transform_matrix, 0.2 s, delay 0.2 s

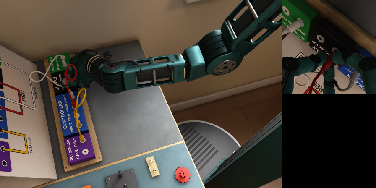R 461 368 70, 50 36 -79, -82 47 -31, 9, tips 0 -13 152, 13 7 152, -10 6 151. Base. Camera -5 544 757, 35 -39 -85, -68 -73 6
matrix: -0.263 -0.824 0.501 0.461 -0.803 0.475 0.360 0.368 -0.535 -0.308 -0.787 0.070; gripper: 0.009; thumb: 0.000 -0.013 0.152; index: 0.013 0.007 0.152; middle: -0.010 0.006 0.151
base: 0.000 0.000 0.000

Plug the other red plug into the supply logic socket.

matrix: -0.263 -0.824 0.501 0.461 -0.804 0.474 0.359 0.368 -0.534 -0.309 -0.787 0.065; gripper: 0.000; thumb: 0.000 0.000 0.145; index: -0.003 -0.002 0.143; middle: 0.005 -0.003 0.142
